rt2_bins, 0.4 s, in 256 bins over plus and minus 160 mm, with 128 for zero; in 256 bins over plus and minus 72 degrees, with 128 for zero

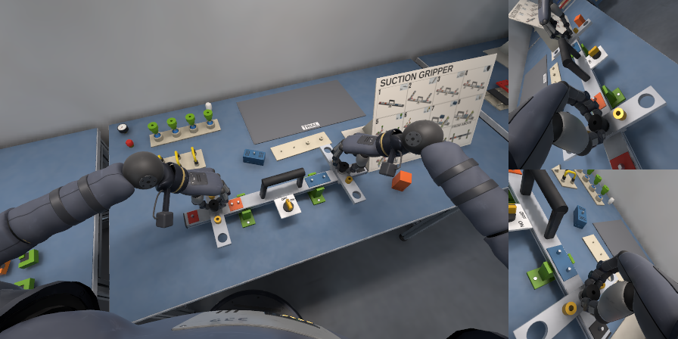R 535 -214 105, 0 1 -100, 56 83 1, 17, tips 16 31 124, 24 62 125, 7 65 125, -10 42 56, -22 42 51. L 379 142 105, 1 0 -100, -41 91 0, 18, tips 16 -30 124, 24 -63 125, 6 -62 125, -10 -43 56, -22 -42 51. Base. Head 6 57. Camera 120 7 689, 54 6 -84, 10 -99 0

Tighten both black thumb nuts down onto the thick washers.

0 128 129 130 128 128 128 206 122 103 138 130 137 131 129 143 134 128 128 128 128 128 128 128 128 129 128 128 128 203 132 151 137 130 114 133 128 119 131 128 128 128 128 128 128 128 128 128 128 128
